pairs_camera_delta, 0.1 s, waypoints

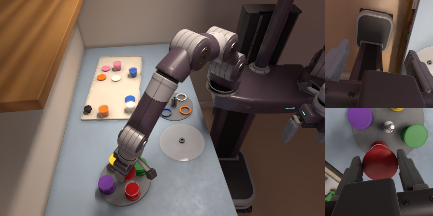R -125 212 734, -22 59 78, 48 -63 61, 58. L 429 89 654, 0 70 72, -100 0 0, 94. Base. Camera 853, 0 -70 -72

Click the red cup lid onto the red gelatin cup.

R: position x=+4 y=+38 z=+21 rotation rx=-0.6 ry=-0.3 rz=-0.6 grip=-14 | L: position x=+0 y=-1 z=+0 | base forward=+0 left=+0 turn_left=+0.0
